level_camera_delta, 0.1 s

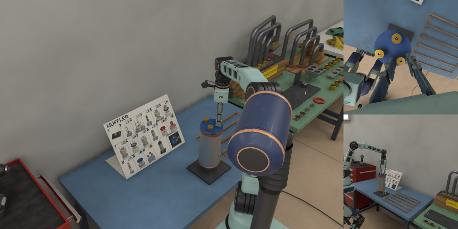R 218 832 1170, 1 100 1, 20 -1 98, 33. Base. Camera 1144, 0 57 82, 100 0 0

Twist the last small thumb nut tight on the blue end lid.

R501500500500447500500 B500500500
